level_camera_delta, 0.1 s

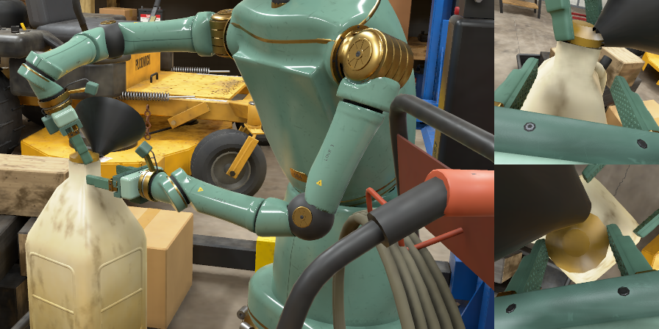R -355 438 1485, 37 91 17, 41 0 -91, 66. L -295 476 1450, -83 5 55, 55 0 83, 82. Camera 1054, 1 29 96, 100 -4 0

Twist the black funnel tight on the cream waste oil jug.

R500500500500500500490 L490501507500500500500
